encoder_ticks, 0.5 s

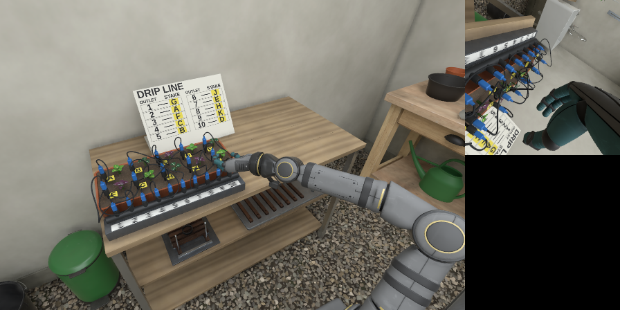R joints 82 42 104 111 -8 7 -114, 571 87 1062, 96 -3 -27, 3 100 -1, 37, tips 12 15 105, 18 64 105, 3 64 105. Torso joints 415. Base. Camera 26 306 1544, 71 -32 -63, -40 -92 0
2983,2523,3232,3315,1962,2124,746,37,12,15,105,18,64,105,3,64,105,415,0,0,2048

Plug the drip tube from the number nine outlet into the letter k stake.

3209,2515,3450,3417,1981,2158,807,64,13,-1,105,18,79,105,3,79,105,415,0,0,2048
